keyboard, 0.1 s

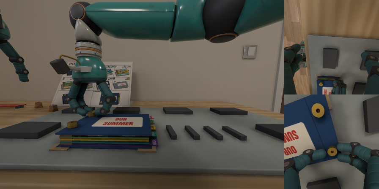R -132 82 264, 0 100 0, -96 0 27, 19, tips 0 -19 130, 12 18 131, -12 18 131. L -354 -22 235, 0 100 -1, 1 1 100, 124, tips 0 71 146, 12 -70 147, -12 -70 146. Base. Head 1 6. Camera 122, 0 10 99, 100 0 0

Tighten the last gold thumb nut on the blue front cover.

R> s1 q11 x1 L> x1
